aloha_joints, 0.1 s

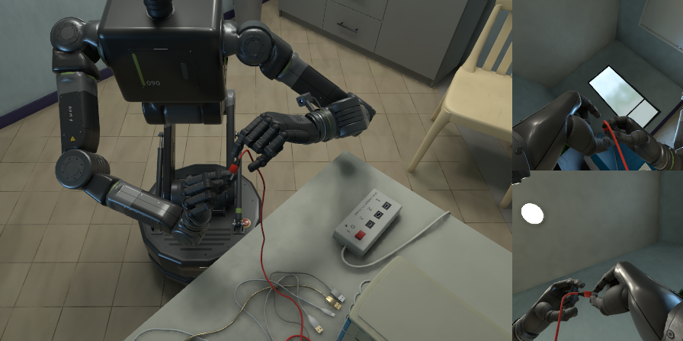R joints 66 -3 -82 65 -122 -76 -145, 482 176 276, 1 80 59, 28 -57 77, 0, tips 16 39 124, 17 55 125, 7 44 67, -10 42 60, -22 41 54. L joints 29 55 7 119 124 -47 -47, 455 208 301, 47 -72 -52, -14 52 -84, 27, tips 15 -15 125, 15 -71 126, 6 -44 74, -10 -40 66, -22 -40 59. Torso joints 181. Camera 942 224 826, -65 1 -76, 1 100 0
[0.503, 0.963, 0.120, 2.078, 2.163, -0.826, -0.825, 0.28, 0.015, -0.015, 0.125, 0.015, -0.071, 0.126, 0.006, -0.044, 0.074, -0.010, -0.040, 0.066, -0.022, -0.040, 0.059, 1.146, -0.044, -1.428, 1.129, -2.129, -1.332, -2.536, 0.00, 0.016, 0.039, 0.124, 0.017, 0.055, 0.125, 0.007, 0.044, 0.067, -0.010, 0.042, 0.060, -0.022, 0.041, 0.054, 0.181]

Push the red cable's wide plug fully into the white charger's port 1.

[0.509, 0.944, 0.093, 2.080, 2.140, -0.811, -0.839, 0.19, 0.015, -0.022, 0.125, 0.015, -0.068, 0.125, 0.006, -0.044, 0.074, -0.010, -0.040, 0.065, -0.022, -0.040, 0.059, 1.146, -0.044, -1.428, 1.129, -2.129, -1.332, -2.536, 0.00, 0.017, 0.044, 0.123, 0.017, 0.051, 0.124, 0.007, 0.044, 0.067, -0.010, 0.042, 0.059, -0.021, 0.041, 0.054, 0.181]
